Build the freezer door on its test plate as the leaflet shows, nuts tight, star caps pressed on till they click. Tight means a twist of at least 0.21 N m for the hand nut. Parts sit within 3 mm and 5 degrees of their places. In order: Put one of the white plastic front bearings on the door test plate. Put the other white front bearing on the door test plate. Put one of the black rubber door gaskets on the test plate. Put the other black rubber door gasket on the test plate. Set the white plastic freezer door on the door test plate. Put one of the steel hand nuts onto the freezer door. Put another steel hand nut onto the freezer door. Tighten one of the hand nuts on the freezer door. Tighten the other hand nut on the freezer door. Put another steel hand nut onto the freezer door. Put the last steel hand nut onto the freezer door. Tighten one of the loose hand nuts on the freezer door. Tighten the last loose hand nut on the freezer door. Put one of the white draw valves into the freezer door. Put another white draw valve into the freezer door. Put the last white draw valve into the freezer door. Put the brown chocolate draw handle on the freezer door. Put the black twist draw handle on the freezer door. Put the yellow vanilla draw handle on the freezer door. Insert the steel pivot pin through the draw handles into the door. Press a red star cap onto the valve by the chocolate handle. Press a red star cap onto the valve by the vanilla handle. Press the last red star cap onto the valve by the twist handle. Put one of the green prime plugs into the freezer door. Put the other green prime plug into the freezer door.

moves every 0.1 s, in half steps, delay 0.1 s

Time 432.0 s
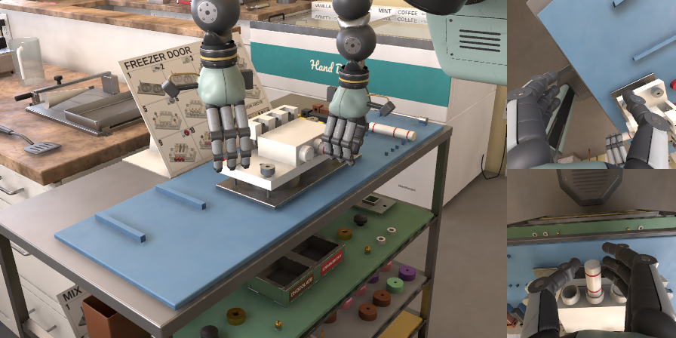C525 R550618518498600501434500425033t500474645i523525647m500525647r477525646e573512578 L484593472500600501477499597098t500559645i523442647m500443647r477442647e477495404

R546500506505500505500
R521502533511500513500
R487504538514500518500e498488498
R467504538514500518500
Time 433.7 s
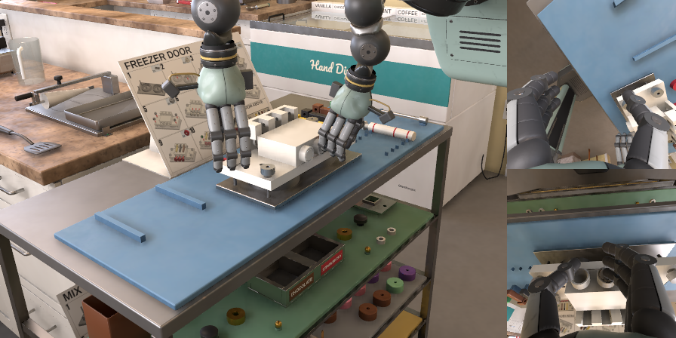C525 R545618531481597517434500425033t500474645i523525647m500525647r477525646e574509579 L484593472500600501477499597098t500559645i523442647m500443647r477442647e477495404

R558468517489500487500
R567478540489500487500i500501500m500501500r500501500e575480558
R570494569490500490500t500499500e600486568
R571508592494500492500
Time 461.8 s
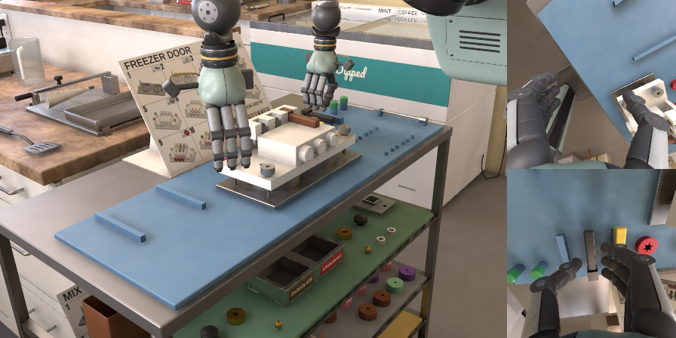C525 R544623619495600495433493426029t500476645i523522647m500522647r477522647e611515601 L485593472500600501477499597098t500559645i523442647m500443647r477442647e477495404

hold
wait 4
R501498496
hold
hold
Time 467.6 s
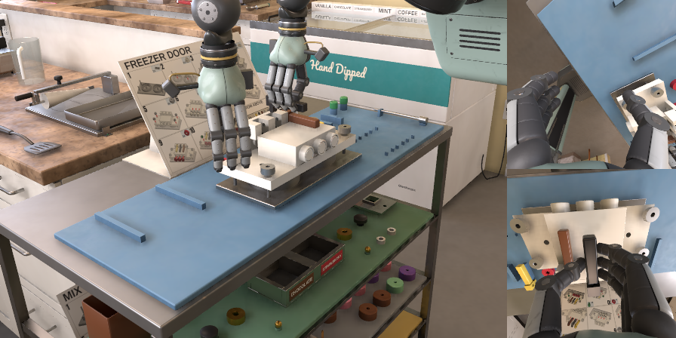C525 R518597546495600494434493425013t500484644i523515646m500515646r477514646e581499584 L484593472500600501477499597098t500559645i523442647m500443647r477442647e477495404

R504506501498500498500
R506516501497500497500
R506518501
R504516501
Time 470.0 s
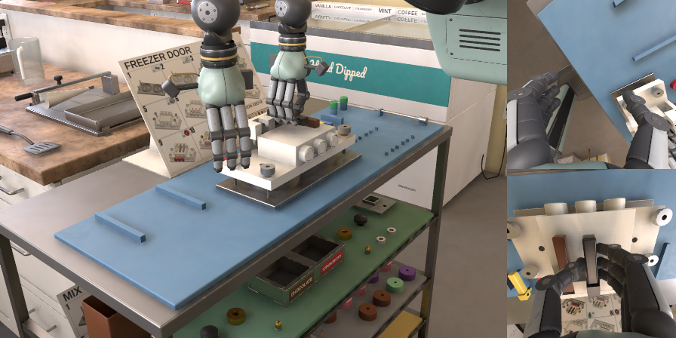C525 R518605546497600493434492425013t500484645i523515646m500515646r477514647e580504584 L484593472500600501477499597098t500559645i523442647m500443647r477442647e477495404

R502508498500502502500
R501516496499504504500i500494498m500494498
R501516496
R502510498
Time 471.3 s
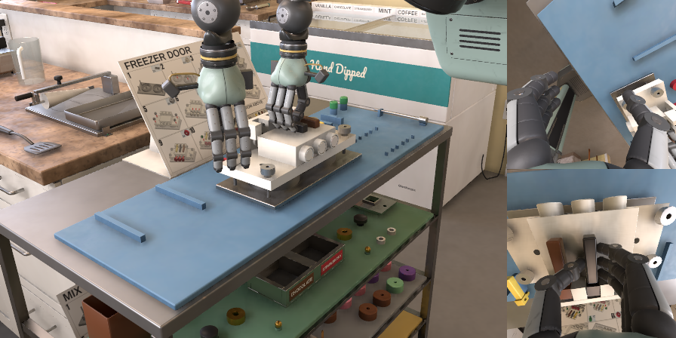C525 R518609545495600493433491426016t500482645i523516646m500515646r477515646e580507584 L484593472500600501477499597098t500559645i523442647m500443647r477442647e477495404

Rt500500499i500501500
Rt500497499i500503500m500503500r500503500
hold
Rr500503500
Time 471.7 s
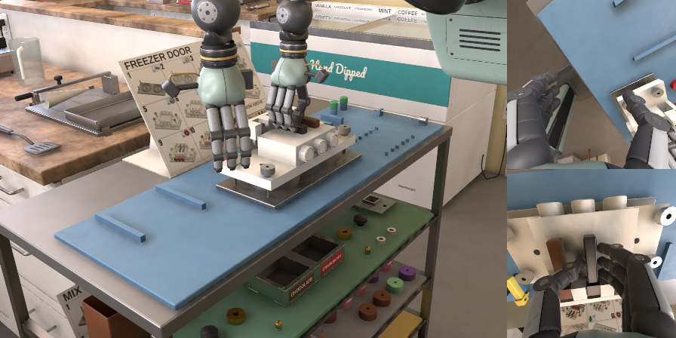C525 R518609545495600493433491426020t500480644i523518646m500518646r477517646e580507584 L484593472500600501477499597098t500559645i523442647m500443647r477442647e477495404

Rt500499500m500502500r500503500
R502494500t500499501i500501500r500502500
R502474500
R505454505t500497500i500503500m500503500r500503500
R514454530t500497500i500503500e522466511
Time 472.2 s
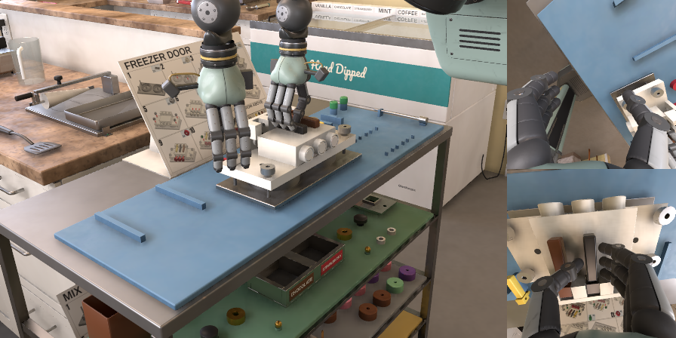C525 R518605545495600493433491426024t500478645i523520646m500520646r477520646e582504585 L484593472500600501477499597098t500559645i523442647m500443647r477442647e477495404

R522466558
R529482589
R537494609502498498500
R539500618
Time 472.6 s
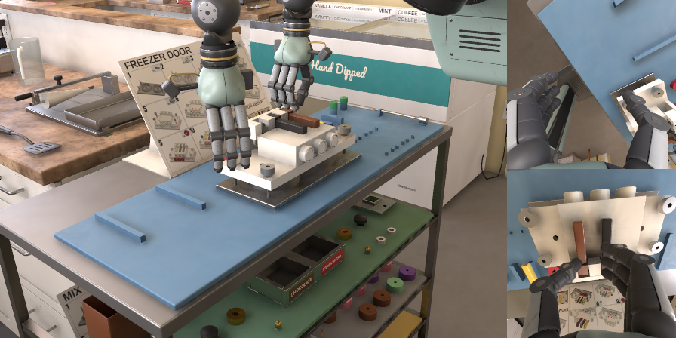C525 R522599560495600493433491426028t500476645i523522646m500522646r477522647e592500591 L484593472500600501477499597098t500559645i523442647m500443647r477442647e477495404

R535500617e550494526
R533500616502500500500e543494520
R532498612e537498517
R534504612502498500500e528502512
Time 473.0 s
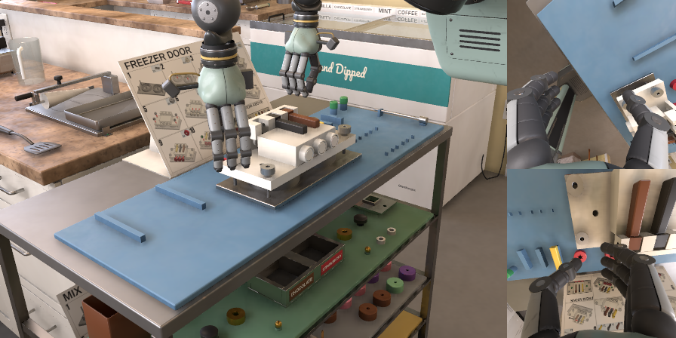C525 R530600586495600494434492425029t500476645i523522646m500522646r477522647e603499596 L485593472500600501477499597098t500559645i523442647m500443647r477442647e477495404

R533514608
R525538580502500500500
R515562551
R506574520
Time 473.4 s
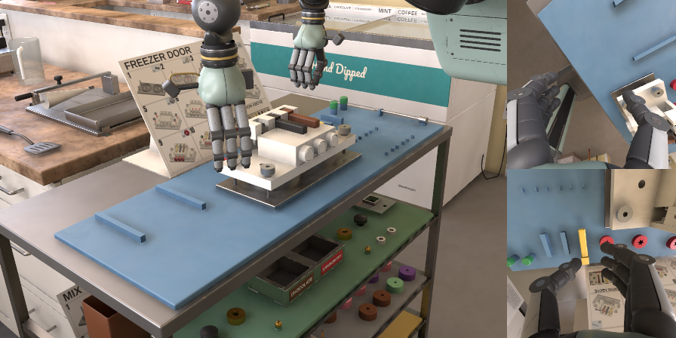C525 R536606607495600494434493425029t500476645i523522646m500522646r477522647e606504598 L485593472500600501477499597098t500559645i523442647m500443647r477442647e477495404

R501572504
R502556498502500500500
R504538499
R504522499
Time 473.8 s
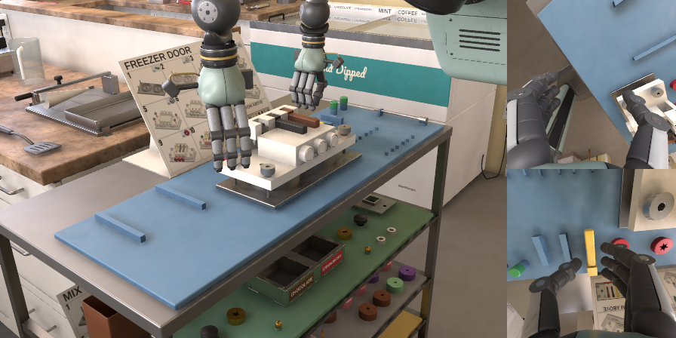C525 R536620608496600495434493425029t500476645i523522646m500522646r477522647e603511598 L484593472500600501477499597098t500559645i523442647m500443647r477442647e477495404

R502512500
hold
R502500498
hold
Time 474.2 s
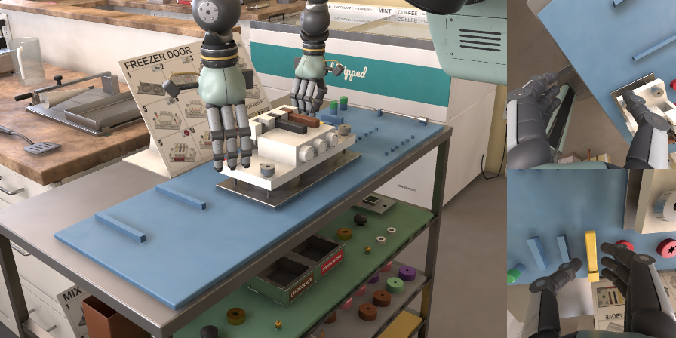C525 R536623609495600495434493425029t500476645i523522646m500522646r477522647e603513598 L485593472500600501477499597098t500559645i523442647m500443647r477442647e477495404

hold
hold
R502498498
hold
R500498498
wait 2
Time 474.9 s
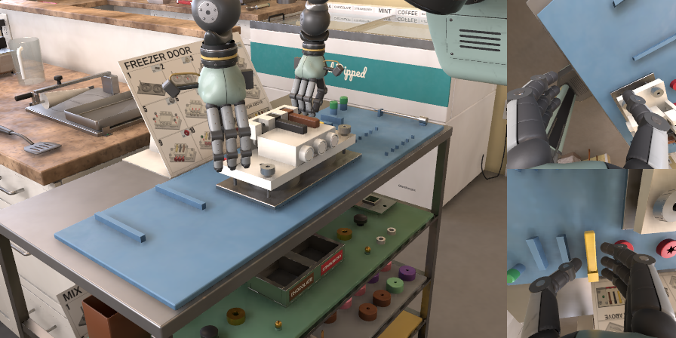C525 R536623609495600495434493425029t500476645i523522646m500522646r477522647e603513598 L485593472500600501477499597098t500559645i523442647m500443647r477442647e477495404

hold
R500516498
R500532500
R500534500
R500526500
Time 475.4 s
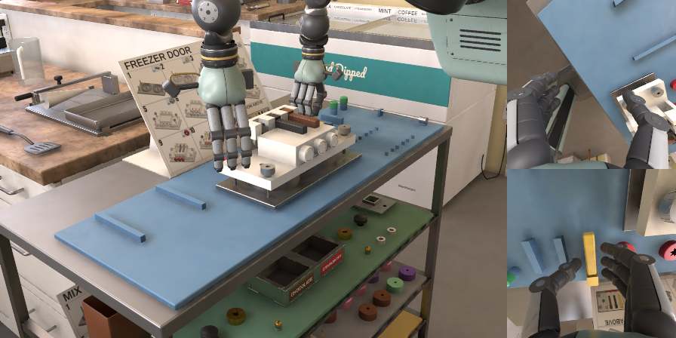C525 R535627609495600495434493425029t500476645i523522646m500522646r477522647e601516597 L485593472500600501477499597098t500559645i523442647m500443647r477442647e477495404

R502520498e489512493
R502512498e489508495
Re493506496
hold
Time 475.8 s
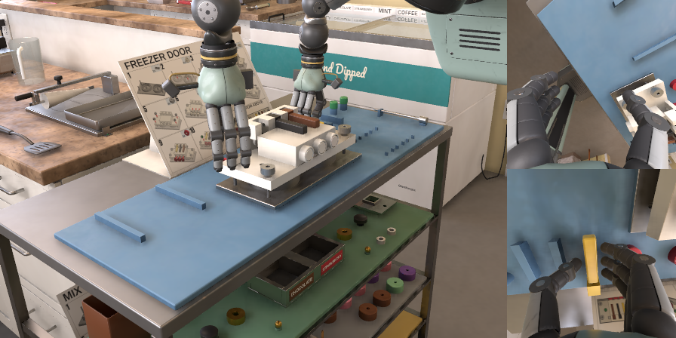C525 R535631609495600495434493425029t500476645i523522646m500522646r477522647e600518597 L485593472500600501477499597098t500559645i523442647m500443647r477442647e477495404

hold
Rt500501500i500499500m500499500r500498500
Rt500504500i500495500m500496500r500495500
hold
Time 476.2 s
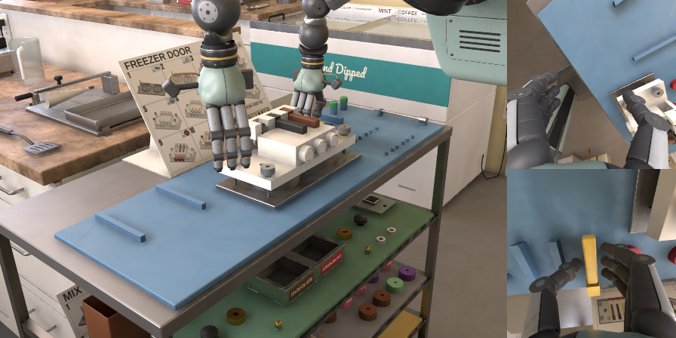C525 R535631609495600495434493425027t500477645i523521646m500521646r477521647e600518597 L485593472500600501477499597098t500559645i523442647m500443647r477442647e477495404

Rt500504500i500495500m500496500r500495500
Rt500504500i500495500m500496500r500495500
Rt500504500i500496500m500496500r500496500
Rt500504500m500496500
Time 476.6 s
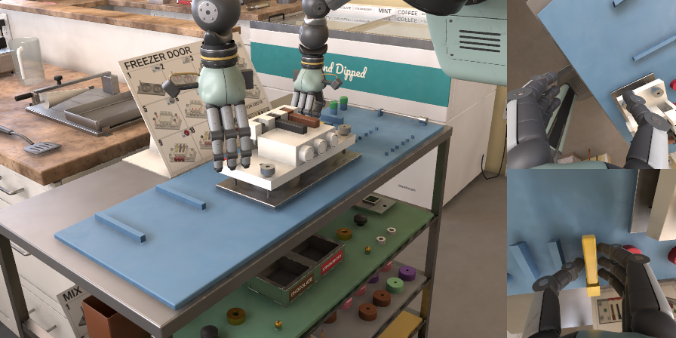C525 R535631608495600495434493425017t500481645i523515647m500516646r477515647e600518597 L485593472500600501477499597098t500559645i523442647m500443647r477442647e477495404

Rt500501500i500499500m500501500r500499500
Rt500506498i500497499m500498499r500497499
Rt500510496i500494498m500496498r500494498
Rt500511495m500495498
Rt500512495i500492497m500494498r500492497
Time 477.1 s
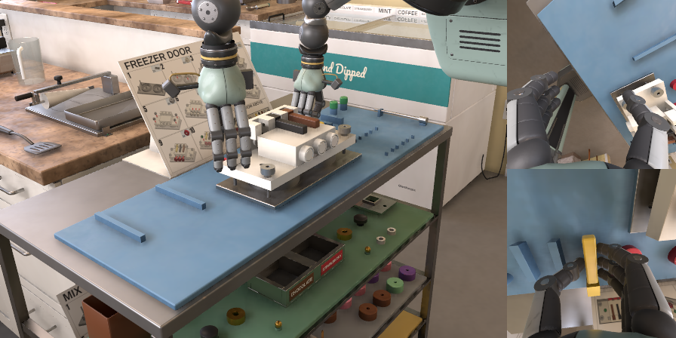C525 R535631609495600495434493425014t500483644i523515647m500515646r477514647e600518597 L485593472500600501477499597098t500559645i523442647m500443647r477442647e477495404

Rt500511496
hold
hold
R504476499
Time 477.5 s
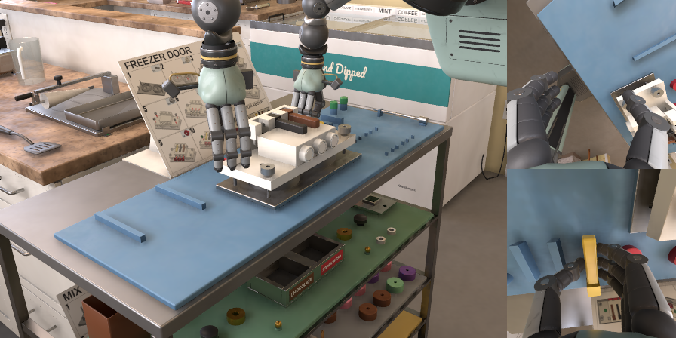C525 R535631609495600495434493425013t500483644i523514646m500514646r477514646e600518597 L485593472500600501477499597098t500559645i523442647m500443647r477442647e477495404

R504450499
R504424501
R504408501e514446503
R502392500e513436499
